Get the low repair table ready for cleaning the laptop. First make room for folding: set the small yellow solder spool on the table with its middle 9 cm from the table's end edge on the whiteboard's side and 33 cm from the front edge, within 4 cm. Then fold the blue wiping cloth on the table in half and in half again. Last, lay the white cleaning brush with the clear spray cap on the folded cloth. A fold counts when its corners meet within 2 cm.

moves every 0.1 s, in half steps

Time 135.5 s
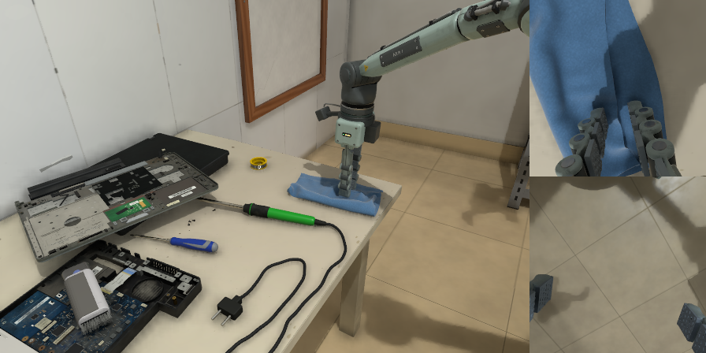C530 R672567458500600500401500483116e754518441 L540609427497600502554500584023e579510358

L500500500500500500490
L495500493500500500490
L492500488500500500490
L493500492
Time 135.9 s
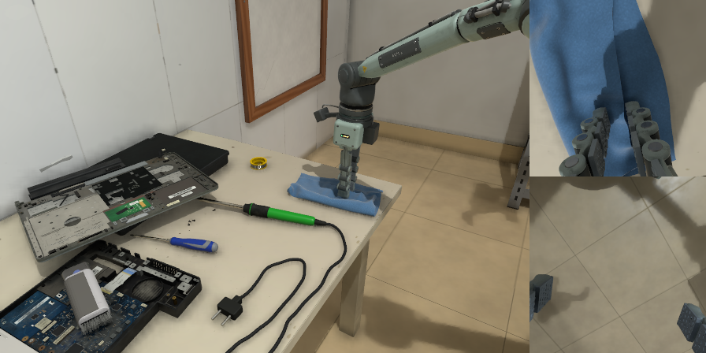C530 R672567458500600500401500483116e754518441 L539609426497600502554500584014e578511357

L497500497500500500491
L500500500500500500493
L500500500500500500487
L500500500
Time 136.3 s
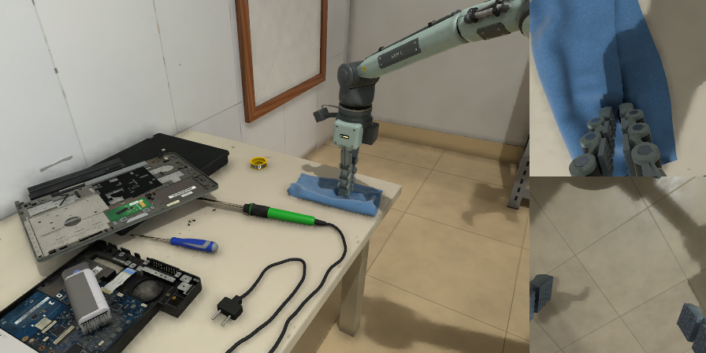C530 R672567458500600500401500483116e754518441 L539608425497600502554500584002e578511357

hold
hold
hold
hold
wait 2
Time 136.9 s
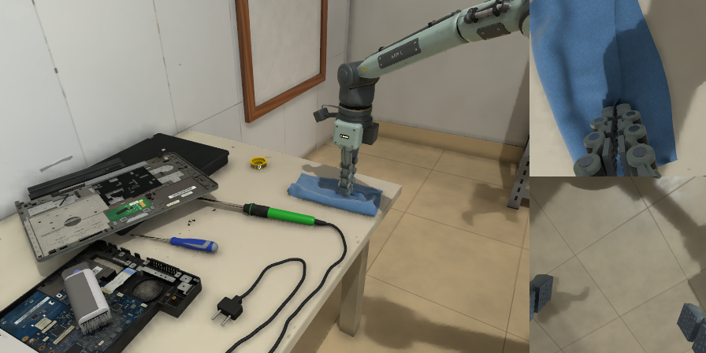C530 R672567458500600500401500483116e754518441 L539608425497600502554500584001e578511357

L502492501
L503482505500498500500
L504480508
L504484511498498499500
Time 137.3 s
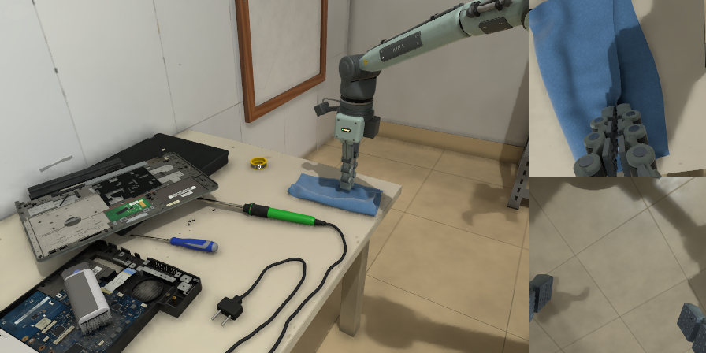C530 R672567458500600500401500483116e754518441 L540605427497600502553500585001e578509357

L506492515498494499500
L509496520500492500500
L511500524500490500500
L511502524500490500500
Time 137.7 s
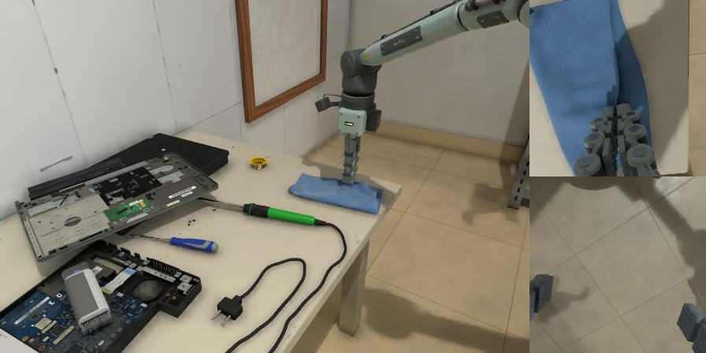C530 R672567458500600500401500483116e754518441 L542604431497600501547500588001e580509361

L509502515
L503500505502498501500
L500500500
hold
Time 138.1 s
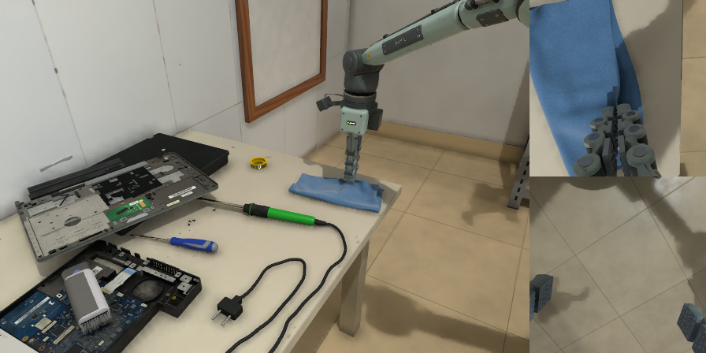C530 R672567458500600500401500483116e754518441 L542605433497600502546500589001e580509363

hold
hold
hold
L498498499
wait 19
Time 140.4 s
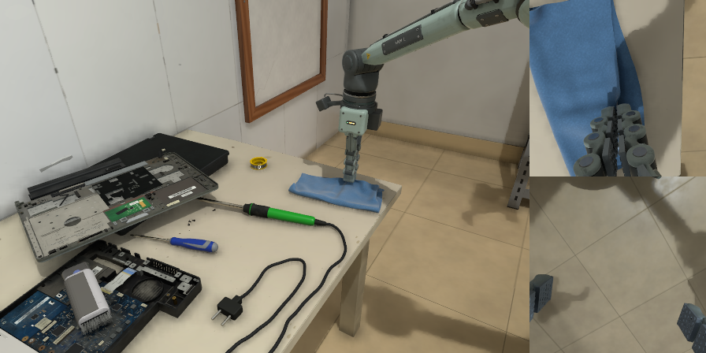C530 R672567458500600500401500483116e754518441 L542604432497600502546500589001e580509362

hold
hold
hold
hold
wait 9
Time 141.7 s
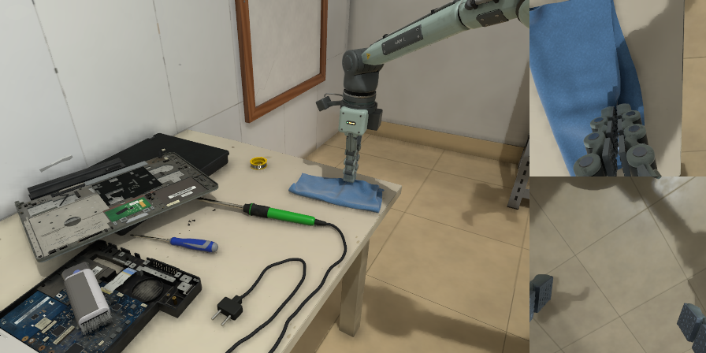C530 R672567458500600500401500483116e754518441 L542604432497600502546500589001e580509362

hold
hold
hold
hold
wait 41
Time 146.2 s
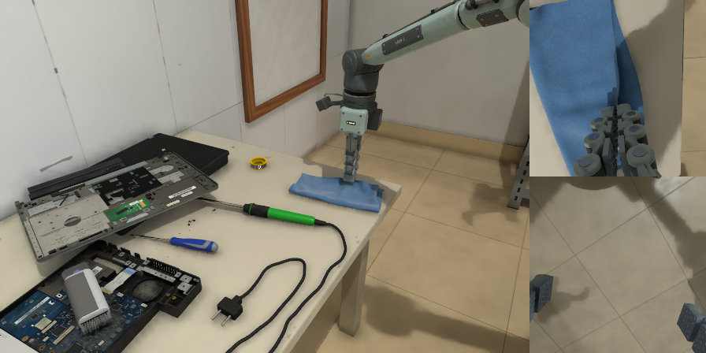C530 R672567458500600500401500483116e754518441 L542604432497600502546500589001e580509362

hold
hold
hold
hold
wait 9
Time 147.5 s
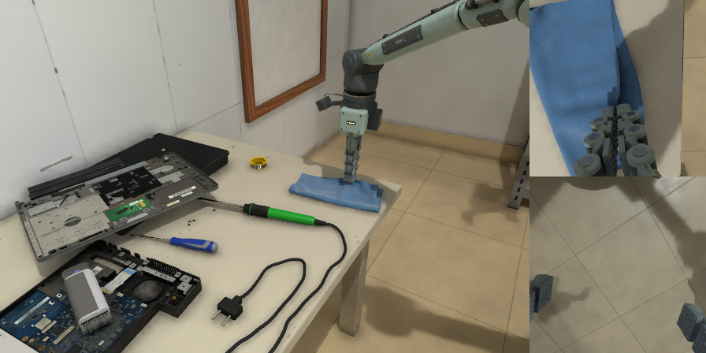C530 R672567458500600500401500483116e754518441 L542604432497600502546500589001e580509362

hold
hold
hold
hold
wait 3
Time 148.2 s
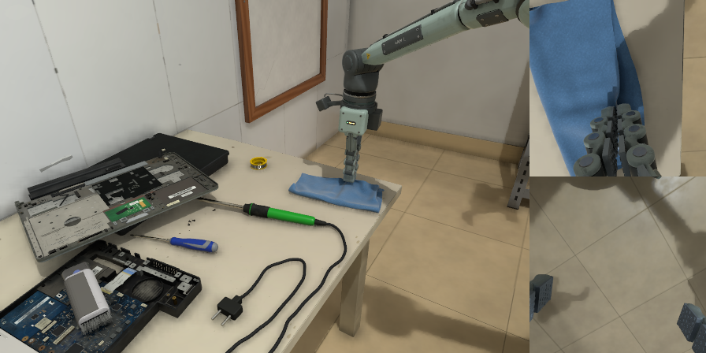C530 R672567458500600500401500483116e754518441 L542605432497600502546500589001e580509362

hold
hold
hold
hold
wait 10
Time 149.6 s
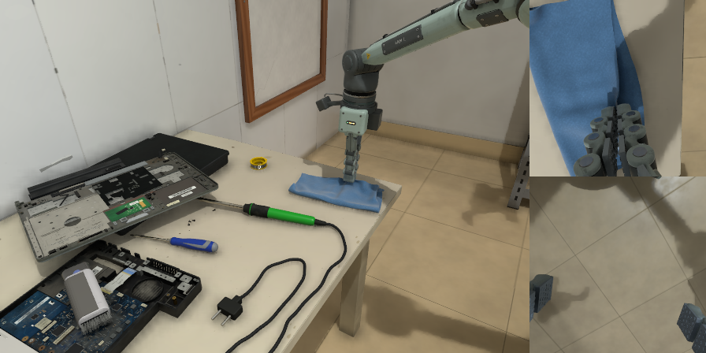C530 R672567458500600500401500483116e754518441 L542604432497600502546500589001e580509362

hold
hold
hold
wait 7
L504506508500496500500
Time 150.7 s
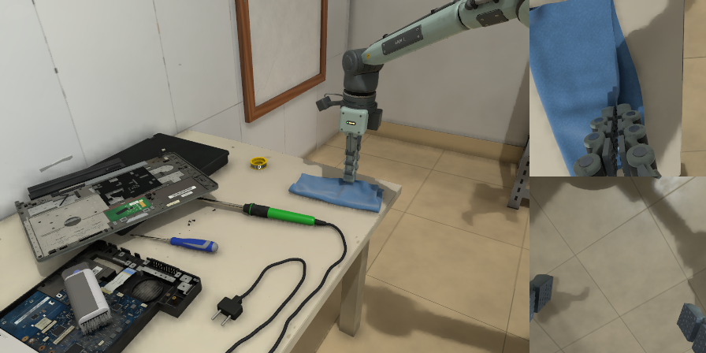C530 R672567458500600500401500483116e754518441 L542605432497600502546500589001e580509362

L507514516500492500500
L509518515500492500500
L507518508500494500510
L502510504
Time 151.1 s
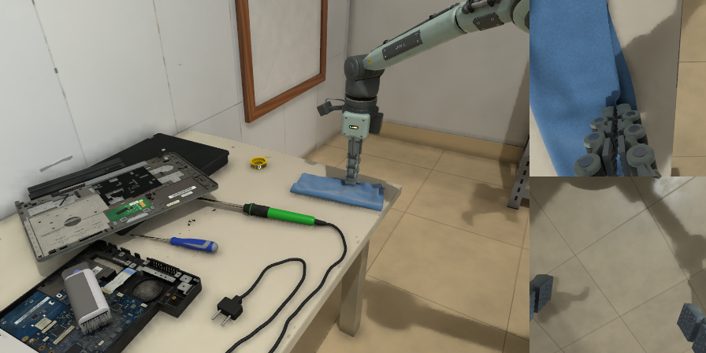C530 R672567458500600500401500483116e754518441 L544608435497600501541500591001e581510366

hold
hold
L500500500
hold
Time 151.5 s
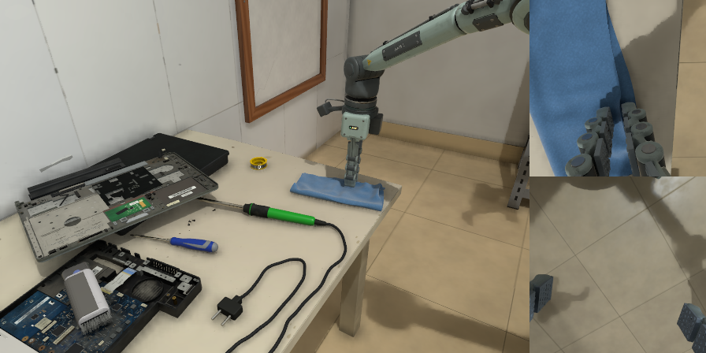C530 R672567458500600500401500483116e755518441 L544608435497600501541500591011e581510366

L500498500
L500480500
L500462500
L500456497500496500500e505476491
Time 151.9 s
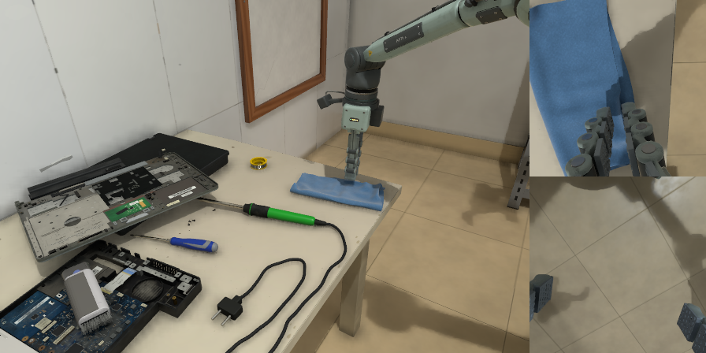C530 R672567458500600500401500483116e754518441 L544603435497600502541500591012e581508365

L499460494500490503540
L500462490501482508540
L498466483500474513540
L498468480499466514540
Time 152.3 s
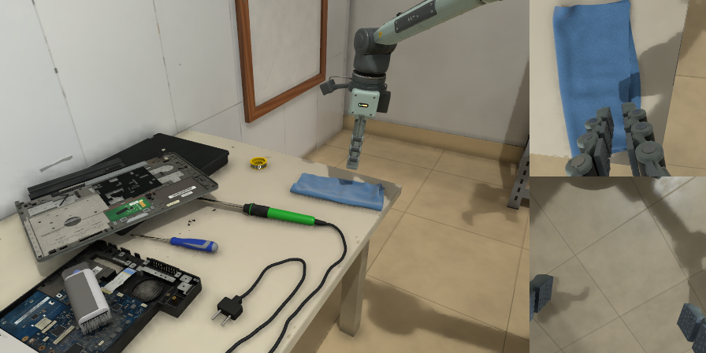C530 R672567458500600500401500483116e754518441 L543595432489599501525502597012e582502361

L498470477499462514540
L496470476500460516540
L498470477499460517540e524454499
L499470476499460517540e526454506
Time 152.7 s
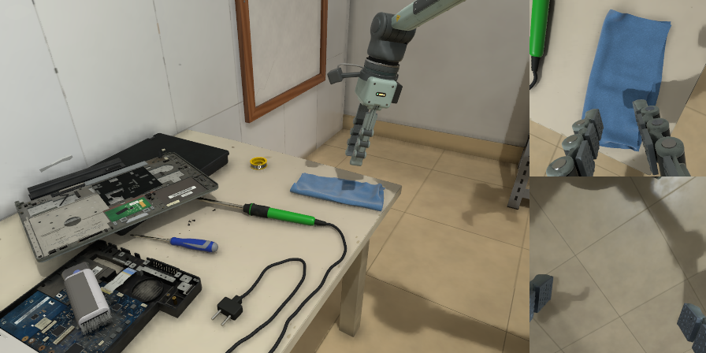C530 R672567458500600500401500483116e754518441 L543588427477597496495503600040e586493359

L499470476499460517540e526458506
L497472475500460516540e527462509
L498474477500464516540
L499484486500478510540
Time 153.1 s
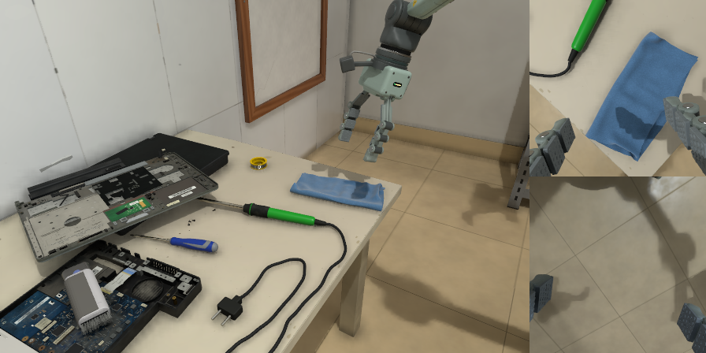C530 R672567458500600500401500483116e754518441 L542582422468594489468500595096e591484360

L501494496
hold
hold
hold
hold
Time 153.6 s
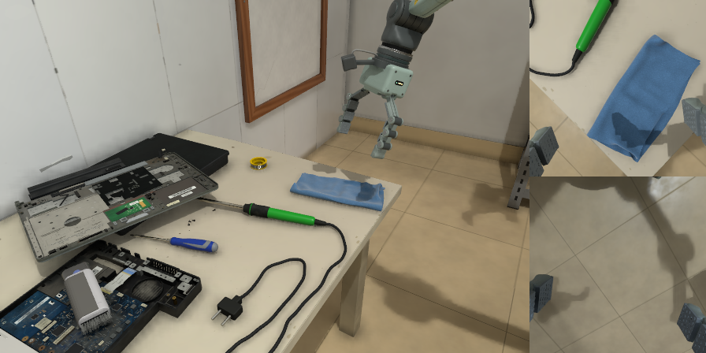C530 R672567458500600500401500483116e754518441 L543582422468594488467500594116e592483361

L514518499506478492460
L528534497513454484460
L532542498514448480460e487520503
L534540499515448481500e487520500
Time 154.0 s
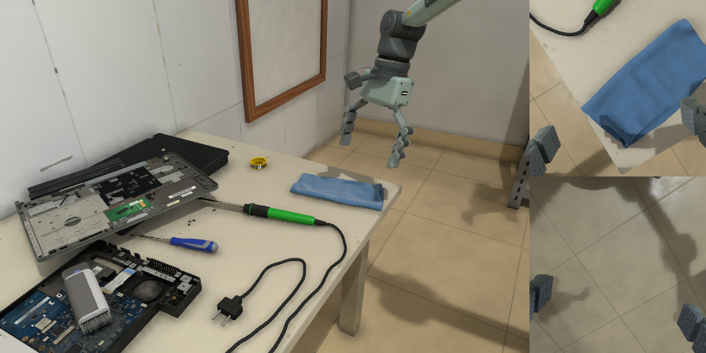C530 R672567458500600500401500483116e754518441 L547588422480597488443498582113e590486361

L532540498515448481460e485520490
L532540498515450481460e483522486
L528538500514454483460e483520486
L524540499513460484460e484520487
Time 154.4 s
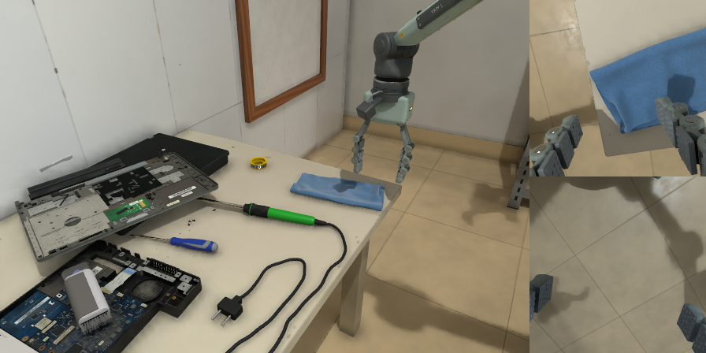C530 R672567458500600500401500483116e754518441 L555598421498600496414501551075e587491359

L517542498509472489460
L511544499505484494460
L506542499503494497461
L501540498
